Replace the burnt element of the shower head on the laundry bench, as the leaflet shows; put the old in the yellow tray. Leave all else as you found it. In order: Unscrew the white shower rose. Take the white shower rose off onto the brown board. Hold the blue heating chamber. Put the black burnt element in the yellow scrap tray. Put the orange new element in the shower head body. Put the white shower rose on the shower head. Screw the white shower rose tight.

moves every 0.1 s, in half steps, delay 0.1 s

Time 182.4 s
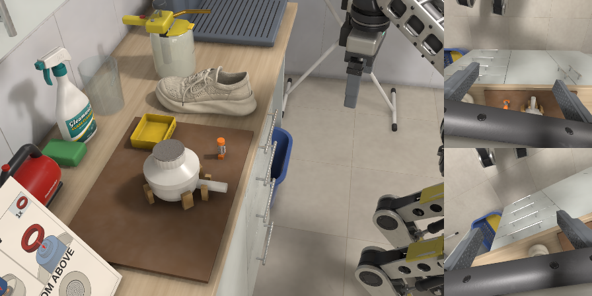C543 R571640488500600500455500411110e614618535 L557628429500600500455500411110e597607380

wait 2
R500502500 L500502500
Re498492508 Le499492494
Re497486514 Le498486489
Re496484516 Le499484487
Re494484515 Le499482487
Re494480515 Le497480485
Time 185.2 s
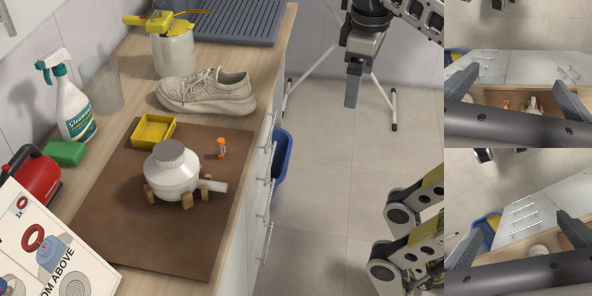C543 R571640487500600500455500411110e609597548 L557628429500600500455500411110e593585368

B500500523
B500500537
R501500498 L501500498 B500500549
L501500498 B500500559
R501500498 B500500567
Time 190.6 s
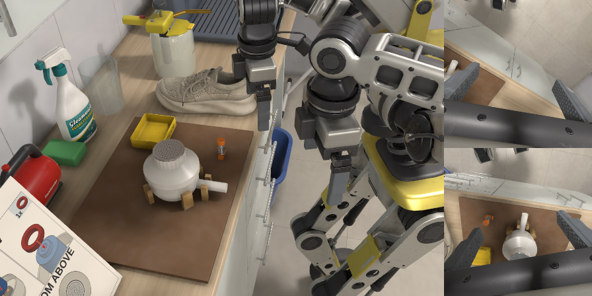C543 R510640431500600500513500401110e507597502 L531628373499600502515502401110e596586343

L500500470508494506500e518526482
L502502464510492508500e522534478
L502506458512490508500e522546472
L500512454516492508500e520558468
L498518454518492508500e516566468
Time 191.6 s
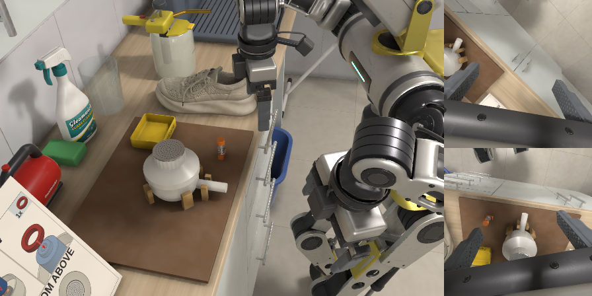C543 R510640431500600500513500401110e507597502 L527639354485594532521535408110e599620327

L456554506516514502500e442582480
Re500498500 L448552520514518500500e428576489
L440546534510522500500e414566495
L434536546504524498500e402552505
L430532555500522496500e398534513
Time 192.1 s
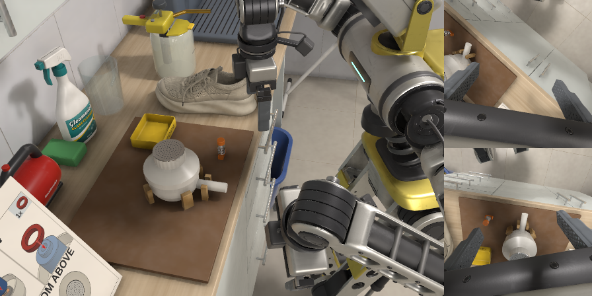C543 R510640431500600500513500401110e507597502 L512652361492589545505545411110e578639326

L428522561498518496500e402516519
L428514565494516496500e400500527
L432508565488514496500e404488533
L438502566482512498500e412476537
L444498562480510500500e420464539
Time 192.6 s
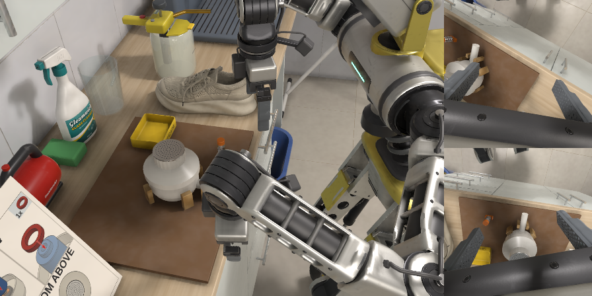C543 R510640431500600500513500401110e507597502 L493656378503593537492537407110e551639334

Re500504500 L450492556478510500500e432458541
L456488548476508502500e442454542
L462488540474506504500e450454542
L468488534474504504500e460456540
L474486526478502504500e468460536
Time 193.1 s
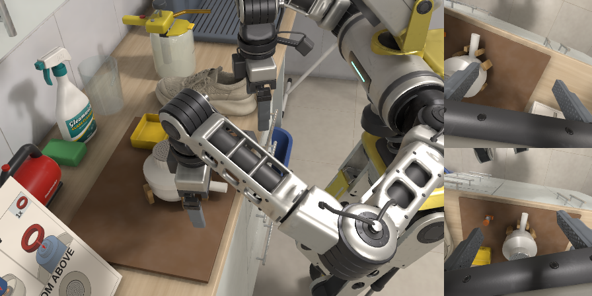C543 R510640431500600500513500401110e507597502 L481653392503599512485512402110e535626346

L478486520480502506500e478462530
L484488514484502506500e484468524
L488490510488500504500
L492494506492500502500
hold
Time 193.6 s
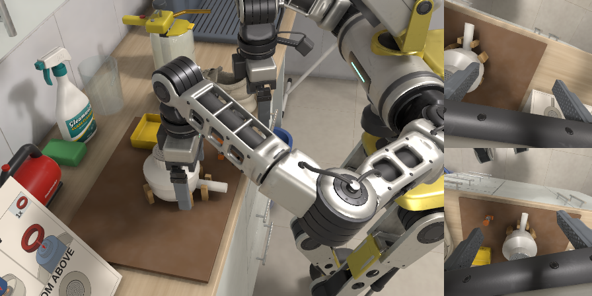C543 R510640431500600500513500401110e507597502 L478650395500600500484500401110e530619352

hold
hold
hold
R496508528500506500460
R494516560500512500460 L498500506
R491522582500516500460 L490500538e488478522
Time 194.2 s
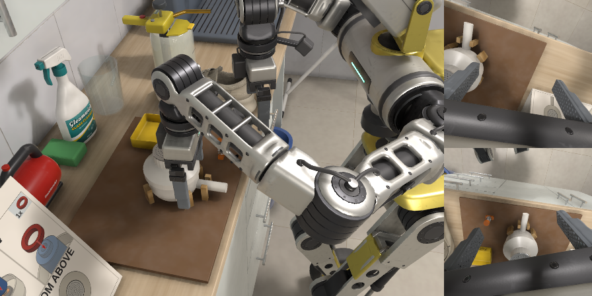C543 R509641435500600500510500400096e506598509 L478650394500600500484500401110e530619352

R491524590500518500462 L479502572e478456546
R491524592500520500500 L471502592e466464566
R491524592500520498500 L467506602e455484580
R491524590502520498500 L465514606
R489524592502520500500 L465522602
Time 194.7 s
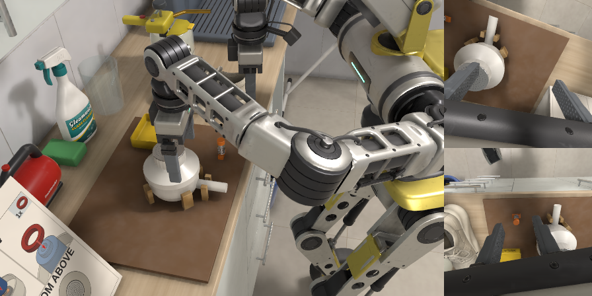C543 R507647460500600499492499400043e508603534 L471651416500600500484500401110e521613371

R489524592500518500500e531522588 L471524588
R491524590500518500500 L479520568
R493518574502516500500 L490510536
R496514554502512500500 L496504510
R496506526
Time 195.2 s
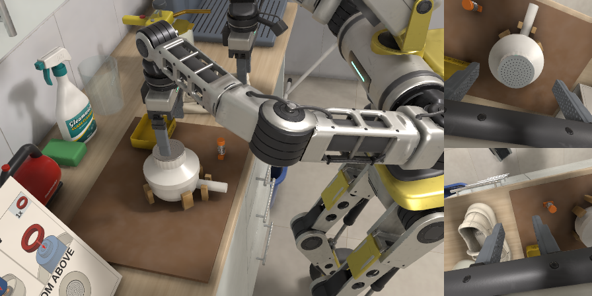C543 R505653482500600499476499403043e517610554 L465656434500600499484500401110e516614384

R498502508
hold
hold
L496502502500514500474
L492506502500528500500
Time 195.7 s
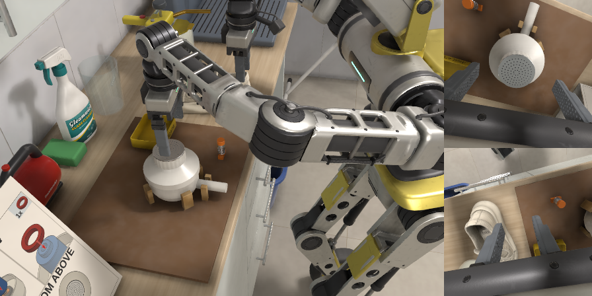C543 R505654485500600500474500403043e517610555 L465656434500600500480500402105e516614385

L490508502500532500500
L490510500500532500500
L492510502500534500500
L494514502500532500500
L494526500500522500500
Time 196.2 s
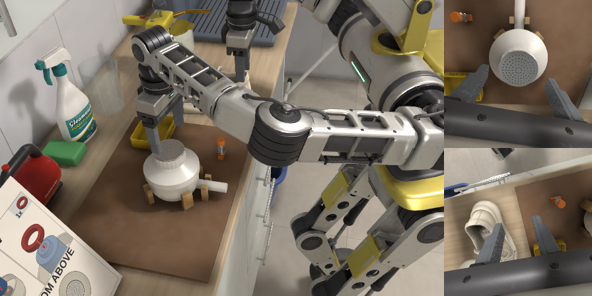C543 R505654485500600500474500403043e517610555 L462660435500600500449500414084e515616386

L494540500500510500500
L496548500500504500500
L498546500
L500532500
L500516502
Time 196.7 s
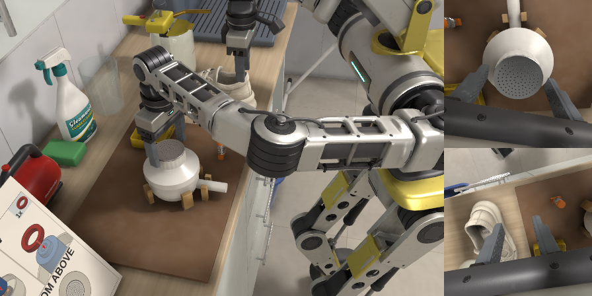C543 R504654484500600500474500403043e517610555 L462670435500600500446500416084e514622385

L500506500
L500502500
L500500500500500500471
hold
hold
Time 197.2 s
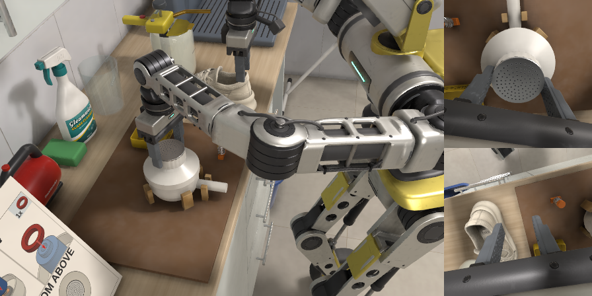C543 R504654484500600500474500403043e517610555 L462671435500600500447500415069e514622385

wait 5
L502500502
hold
hold
hold
L502500500502454500500
L502500500502408500500
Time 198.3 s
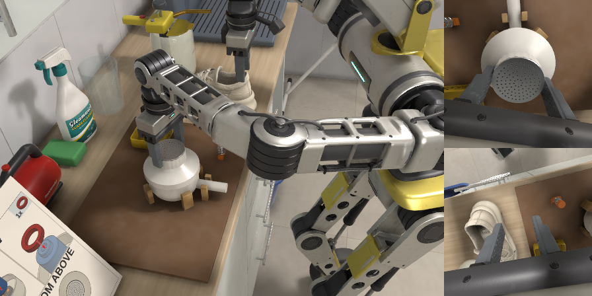C543 R504654484500600500474500403043e517610555 L462671435500600500458499409069e514622385

L500500502502388500500
L500500504502388498500
L500500504502388498500
L502500504502390500500
L502500504502390500500e502488500
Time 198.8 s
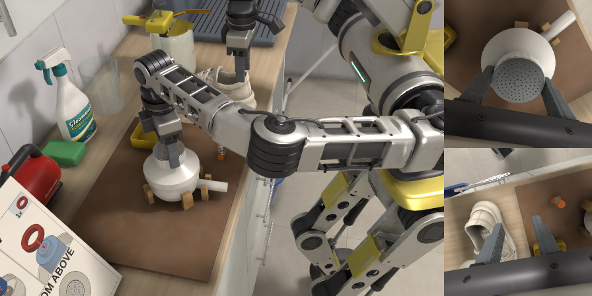C543 R504654484500600500474500403043e517610555 L462670434500600499565500424069e514621385

L500500502502390500500
L500500502502390500500
L500500502502390500500
L500500502500390500500
L500500502500390500500
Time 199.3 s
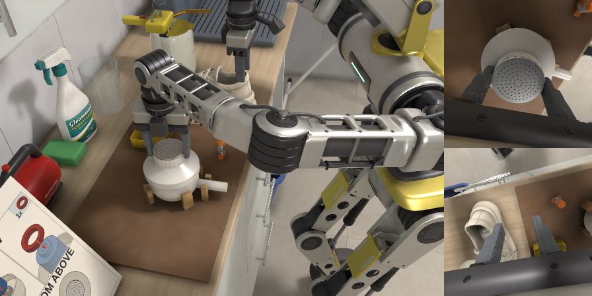C543 R505654484500600500474500403043e517610555 L462670435500600500600500507069e514619385

L500500502500390500500
L500500502502392500500
L500500502502392500500
L500500502502390500500
L500500502502390500500
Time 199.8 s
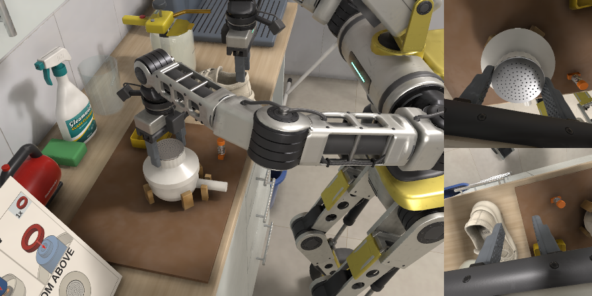C543 R505654484500600500474500403043e517610555 L462670434499600500535501594069e515617385

L500500502502390500500
L500500502502390498500e504484504
L500500502502392498500
L500500504502392500500
L500500504500390500500
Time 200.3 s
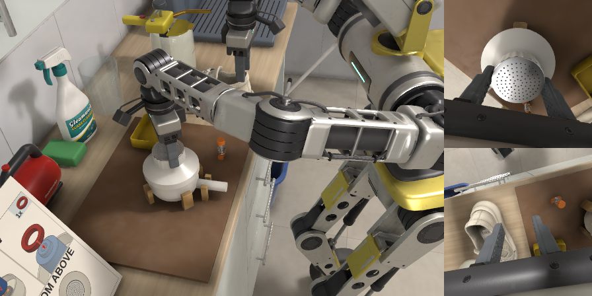C543 R505654484500600500474500403043e517610555 L462670435500600499438501578069e515614387

L500500502502390500500
L500500502502390500500
L500498502502390500500
L500498502500390500500
L500498502500392500500
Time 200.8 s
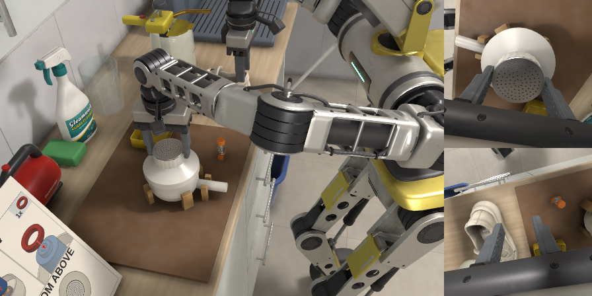C543 R504654484500600500474500403043e517610555 L462670435500600500401500486069e516611387

L500498502500398500514
L500500500502436500512
L500500500500478500500
hold
hold
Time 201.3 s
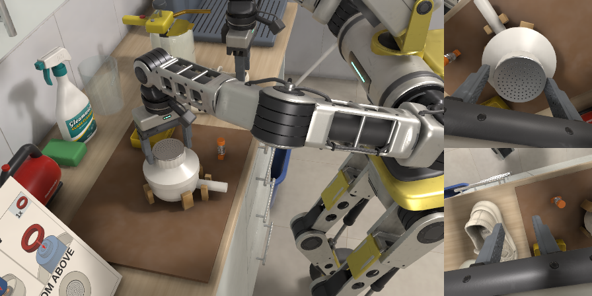C543 R504654485500600500474500403043e517610555 L462670435500600500414500450081e516610388

hold
L500500498500546500500
L500500498500592500500
L500500498500610500500
L500500500500610500500
L500500500500610500500
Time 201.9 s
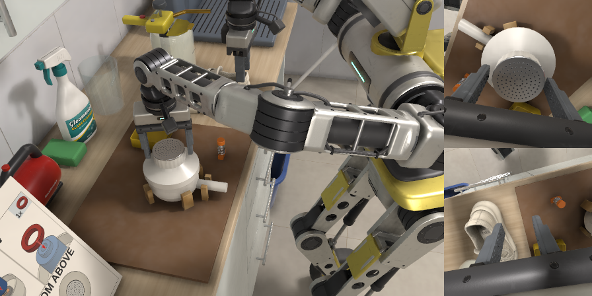C543 R504654484500600500474500403043e517610555 L462670435500600500401500513081e516612387

L500502500500610500500
L500500500500612500500
L500500500500612500500
L500500500500610500500
L500500500500610500500
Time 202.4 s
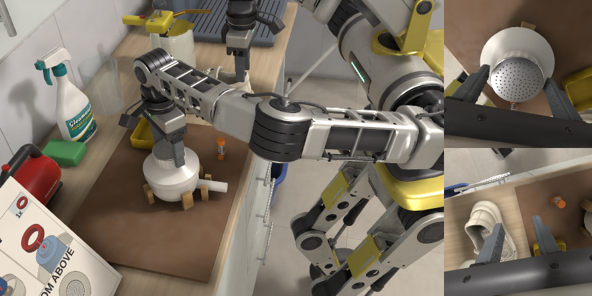C543 R504654485500600500474500403043e517610555 L462670435500600500471500596081e515615386

L500500500500610500500
L500500500500610500500
L500500500500610500500
L500500500500610500500
L500502500500610500500e500502500
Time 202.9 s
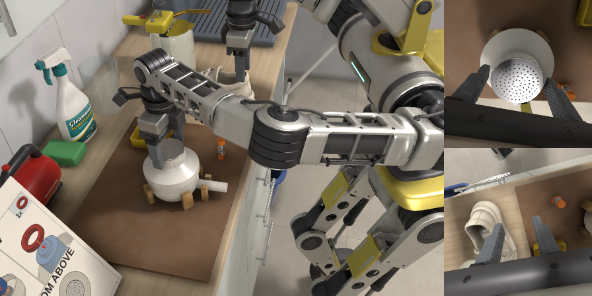C543 R504654484500600500474500403043e517610555 L462670435500600500560500580081e514618386

L500502500500610500500
L500500502500612500500
L500500500500612500500
L500500500500610500500
L498500500500610500500
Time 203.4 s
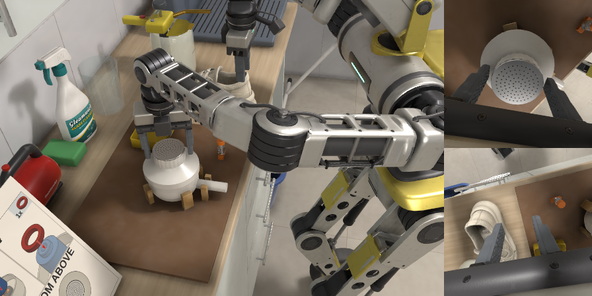C543 R504654485500600500474500403043e517610555 L462670435500600500599500488081e514620385

L498500500500610500500
L500500500500602500500
L502500500500564500500
L500500500500524500500
L500500500
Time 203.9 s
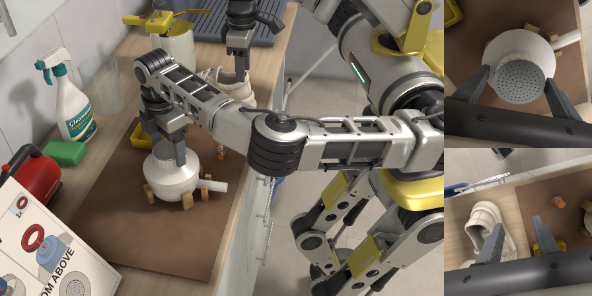C543 R505654484500600500474500403043e517610555 L462670435500600500560500420081e514621385

L500500500500498500474
hold
hold
hold
L500500500500492500500
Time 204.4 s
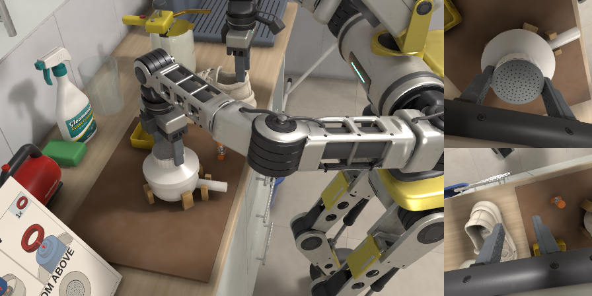C543 R505654484500600500474500403043e517610555 L462670435500600500560500420069e514621385

L500500500500454500500
L500500500500412500500
L500498500500394498500
L500498500500390498500
L500498502500390500500e502486504
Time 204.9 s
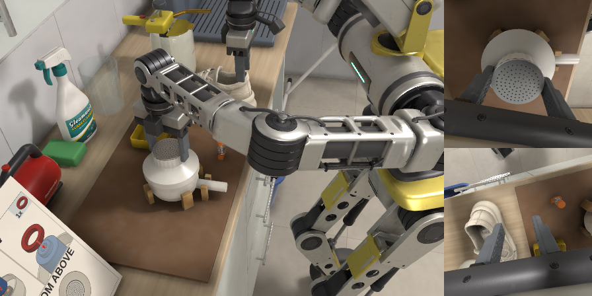C543 R504654484500600500474500403043e517610555 L462670435500600500596500473069e514620385

L502500502500390500500
L502500500500390500500
L502498500502390498500
L502498502502390498500
L502498502502390498500
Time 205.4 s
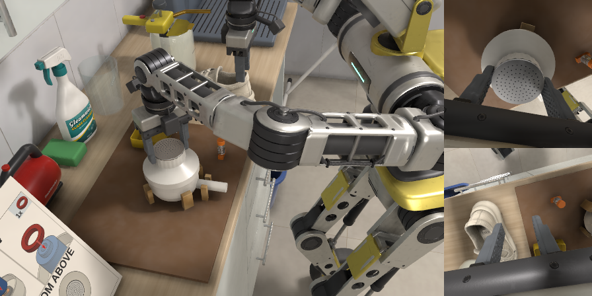C543 R504654484500600500474500403043e517610555 L462670435499600500572501570069e515617386

L502498502502390498500
L500498502502390500500
L500498502502390500500
L500498502502388500500
L500498502502388500500
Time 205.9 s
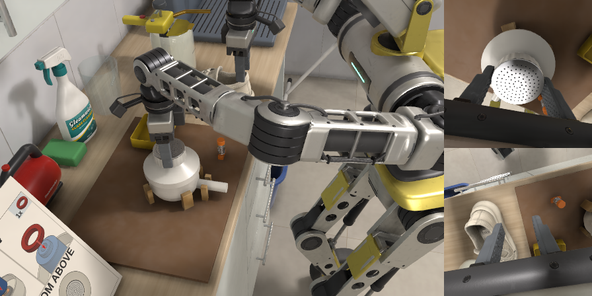C543 R504654484500600500474500403043e517610555 L462670435500600499466501594069e515615387

L500498502502390502500e504484500
L500498502502390502500
L500498502502390502500
L500498502500390502500
L498498502500390502500
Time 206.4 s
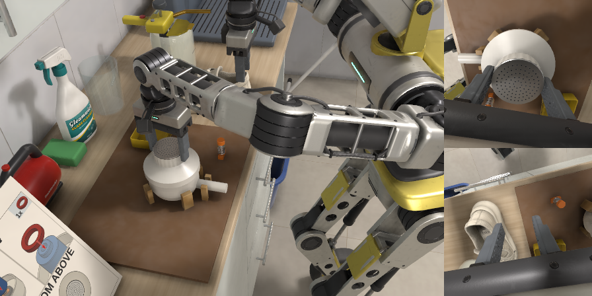C543 R504654484500600500474500403043e517610555 L462669435500600500404500528069e516612387

L498498500500390500500
L498498500502396500514
L498498500500436502512
L498500500500478502500
hold
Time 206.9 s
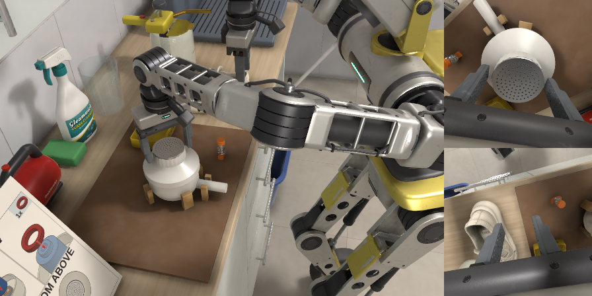C543 R505654485500600500474500403043e517610555 L462669435500600500413500450081e516610388

L500502498
hold
hold
L500500500500542500500
L500500500500582500500
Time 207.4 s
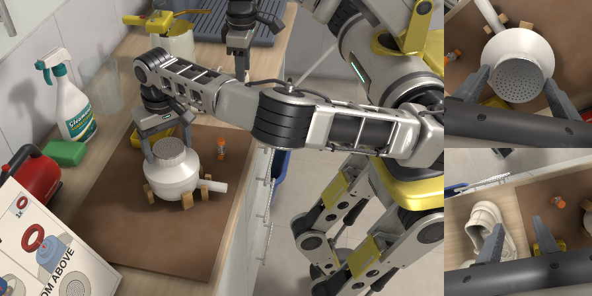C543 R505654485500600500474500403043e517610555 L462669435500600500408500461081e516610388

L500500500500596500500
L500500500500598500500
L500500500500600500500
L500500498500598500500
L500500500500598500500
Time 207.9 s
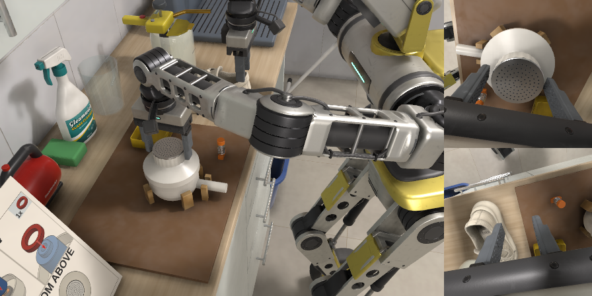C543 R504654485500600500474500403043e517610555 L462669435500600500413500550081e516614387

L500500500500598500500
L500500500500598500500
L500500500500598502500
L500500500500600502500e500498498
L500500500500600500500
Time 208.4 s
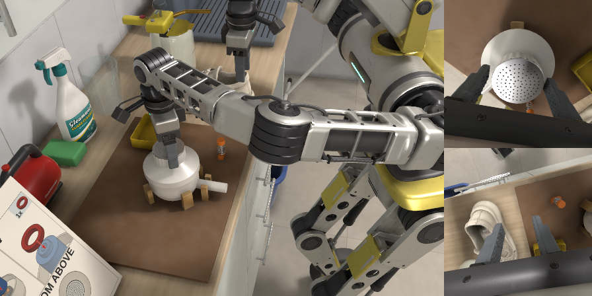C543 R504654484500600500474500403043e517610555 L462669435500600500489500599081e515615386

L500500500500598500500
L500502500500590500500
L500500500500556500500
L500500500500520500500
hold
